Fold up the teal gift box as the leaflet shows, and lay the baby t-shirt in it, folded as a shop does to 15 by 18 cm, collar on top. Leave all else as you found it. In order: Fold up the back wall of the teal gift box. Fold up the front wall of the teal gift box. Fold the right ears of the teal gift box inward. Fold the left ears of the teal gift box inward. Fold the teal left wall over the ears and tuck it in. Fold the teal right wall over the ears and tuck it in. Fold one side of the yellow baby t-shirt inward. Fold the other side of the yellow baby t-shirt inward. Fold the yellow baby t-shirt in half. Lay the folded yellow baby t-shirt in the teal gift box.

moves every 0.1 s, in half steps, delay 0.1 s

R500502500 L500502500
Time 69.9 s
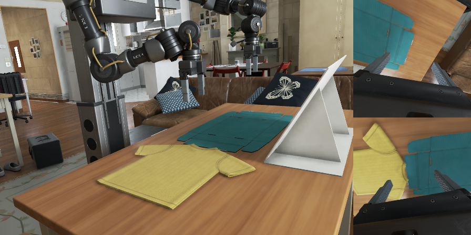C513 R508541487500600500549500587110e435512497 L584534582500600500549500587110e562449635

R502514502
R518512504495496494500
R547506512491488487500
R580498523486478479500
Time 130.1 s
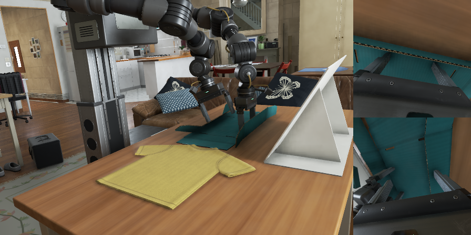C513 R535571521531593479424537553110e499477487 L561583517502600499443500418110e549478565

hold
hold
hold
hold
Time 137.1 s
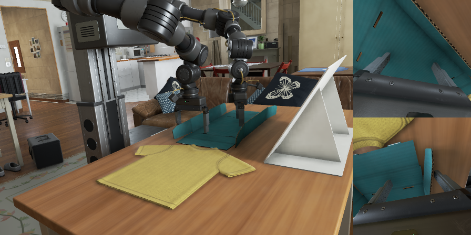C513 R505577504500600500418500557110e486481455 L556580529500600500495500400110e557479581

L492516525500458500500
L494516525500458500500
L496514522500458500500
L496514522500458500500
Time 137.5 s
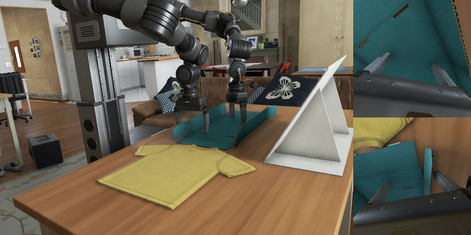C513 R505577504500600500418500557110e486481455 L555580534500600500524500403110e558481587

L498516522500458500500
L500516522500458500500
L502514522500458500500
L502514520500458500500
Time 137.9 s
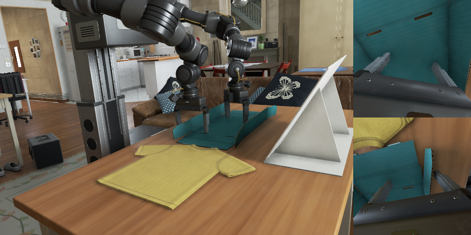C513 R505577504500600500418500557110e486481455 L555580538500600500550500414110e559484592

L502514518500460500500
L506516518500458500500
L505520516500458500500e501504514
L507524513500460500500e499506512
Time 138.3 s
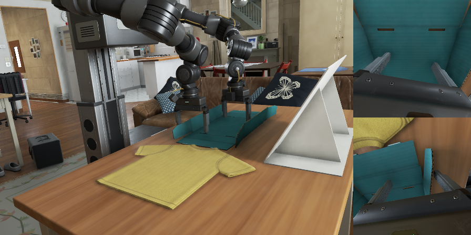C513 R505577504500600500418500557110e486481455 L555580542500600500573500431110e559485596

L507528509500474500500
L503530506
L500530500
L500530498
